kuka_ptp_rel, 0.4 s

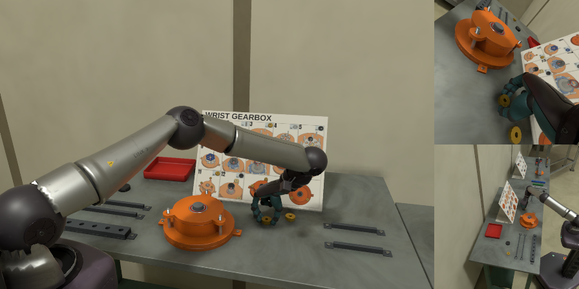R joints 26 78 -46 46 -105 -96 44, 557 -318 16, 0 0 -100, 27 96 0, 25, tips 15 25 124, 24 66 125, 6 64 126, -10 40 66, -22 39 60. Torso joints 717. Base. Camera -298 -445 586, 89 29 -36, 30 -95 -1

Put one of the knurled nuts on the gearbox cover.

PTP_REL {A1 0.09, A2 -0.25, A3 -0.15, A4 -0.65, A5 -0.44, A6 -0.94, A7 -0.15}
GRIP(8.7)
SET_thumb({thumb_x 0.0, thumb_y 6.8, thumb_z -1.0})
SET_index({index_x -0.9, index_y -3.9, index_z -1.3})
SET_middle({middle_x 0.0, middle_y -0.5, middle_z -1.1})
SET_ring({ring_x 0.0, ring_y 0.0, ring_z -4.1})
SET_little({little_x 1.1, little_y 0.0, little_z -4.0})
